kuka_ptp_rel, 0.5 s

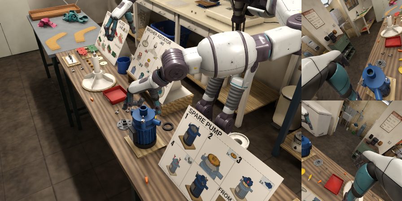R joints 80 61 -60 126 -124 85 -121, 618 -236 372, 0 0 -100, 100 0 0, 119, tips 21 -13 152, 30 130 154, 6 130 154. L joints 100 48 -98 80 104 -43 -21, 824 234 262, 3 -3 -100, -68 73 -5, 80, tips 22 10 153, 21 -126 154, 9 -54 93. Torso joints 550. Base. Camera 1249 901 879, -47 -66 -59, -81 59 -2

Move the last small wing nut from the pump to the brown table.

R: PTP_REL {A1 0.05, A2 0.00, A3 0.03, A4 -0.01, A5 0.02, A6 0.01, A7 -0.02}
L: PTP_REL {A1 1.41, A2 0.92, A3 -3.59, A4 3.54, A5 -9.09, A6 5.10, A7 15.19}
L: GRIP(49.7)
L: SET_thumb({thumb_x 0.2, thumb_y -17.4, thumb_z 0.0})
L: SET_index({index_x 0.1, index_y 17.1, index_z 0.2})
